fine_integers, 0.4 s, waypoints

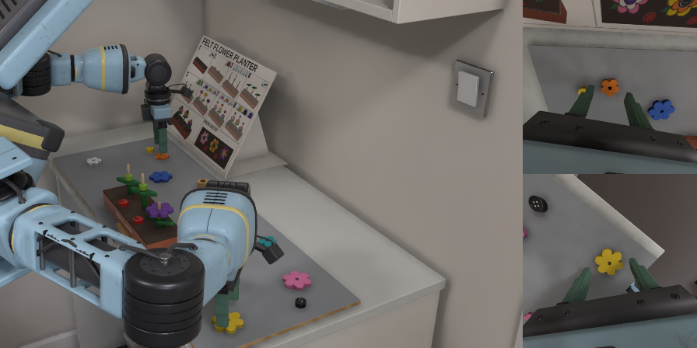R 376 -392 49, 0 0 -100, -78 -63 0, 68. L 673 285 50, 0 0 -100, -35 -94 0, 54. Base. Camera -214 -1161 784, 59 68 -44, 76 -65 1
37639,-39206,4945,28305,-13595,-57,6770,67331,28488,4965,30895,-5633,-7,5409,0,0,0

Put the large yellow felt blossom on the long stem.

37660,-39129,2221,28303,-13603,-54,6770,67330,28481,4961,30895,-5634,-8,5409,-4,15,0
